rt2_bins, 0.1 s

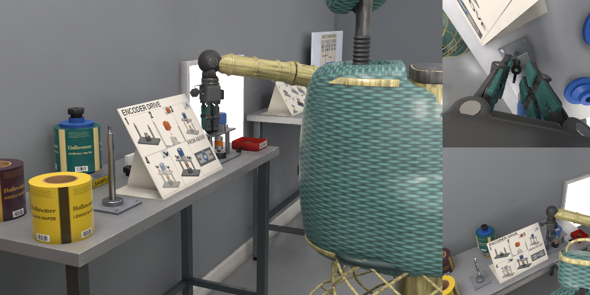R 590 -503 145, 0 1 -100, 61 -79 -1, 24. Camera 16 1579 519, 24 -95 -21, -97 -25 0

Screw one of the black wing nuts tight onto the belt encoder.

0 128 128 133 127 128 165 196
